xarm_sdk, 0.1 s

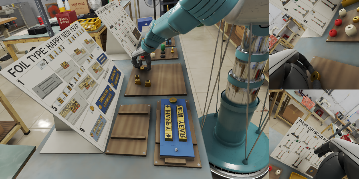R 464 -89 320, 0 0 -100, 100 0 0, 96, tips 15 -12 123, 21 106 124, 4 106 125. L 454 172 0, 0 0 -100, -97 25 0, 10, tips 18 -29 106, 18 -63 108, 6 -44 65. Base. Camera 170 822 379, 38 -73 -56, -92 -38 -13
right.set_servo_cartesian([463.9, -89.2, 319.9, -180.0, 0.0, 90.0])
right.set_gripper_position(850)
right.move_thumb(15.0, -11.9, 123.1)
right.move_index(21.2, 105.6, 124.3)
right.move_middle(4.0, 106.2, 125.3)
left.set_servo_cartesian([454.2, 172.3, 0.1, -179.9, 0.2, -104.4])
left.set_gripper_position(86)
left.move_thumb(17.5, -29.1, 106.0)
left.move_index(17.6, -63.4, 107.8)
left.move_middle(6.4, -44.3, 65.2)
base.move(0.0, 0.0, 0.0)

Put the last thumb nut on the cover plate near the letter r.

right.set_servo_cartesian([463.9, -89.2, 319.8, -180.0, 0.0, 90.0])
left.set_servo_cartesian([453.9, 171.7, 5.3, -179.8, 0.2, -104.4])
left.set_gripper_position(57)
left.move_thumb(17.3, -30.6, 104.9)
left.move_index(17.7, -59.5, 106.3)
left.move_middle(6.4, -44.3, 65.0)
base.move(0.0, 0.1, 0.0)
